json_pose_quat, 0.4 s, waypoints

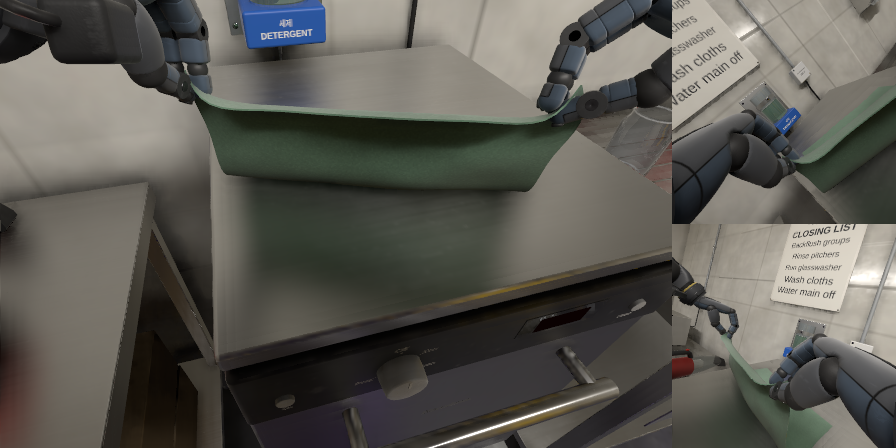R 405 -239 1242, 27 61 -74, 82 25 51, 0, tips 19 33 106, 26 44 107, 7 44 107. L 500 18 1243, 39 -19 -90, -83 36 -43, 0, tips 16 -36 105, 26 -41 107, 7 -41 107. Head -15 44. Camera 214 -22 1353, 69 -19 -70, -26 -97 0
{"right": {"position": [0.405, -0.239, 1.242], "rotation": [0.053, -0.497, -0.790, -0.356], "gripper": 0.000, "thumb": [0.019, 0.033, 0.106], "index": [0.026, 0.044, 0.107], "middle": [0.007, 0.044, 0.107]}, "left": {"position": [0.500, 0.018, 1.243], "rotation": [0.114, -0.533, 0.817, -0.189], "gripper": 0.000, "thumb": [0.016, -0.036, 0.105], "index": [0.026, -0.041, 0.107], "middle": [0.007, -0.041, 0.107]}, "head": [-0.261, 0.767]}

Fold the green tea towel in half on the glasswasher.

{"right": {"position": [0.420, -0.245, 1.250], "rotation": [0.078, -0.534, -0.771, -0.339], "thumb": [0.021, 0.068, 0.086], "index": [0.026, 0.021, 0.091], "middle": [0.007, 0.030, 0.099]}, "left": {"position": [0.516, 0.014, 1.251], "rotation": [0.100, -0.546, 0.817, -0.158], "thumb": [0.021, -0.066, 0.088], "index": [0.026, -0.019, 0.091], "middle": [0.007, -0.028, 0.099]}, "head": [-0.263, 0.765]}
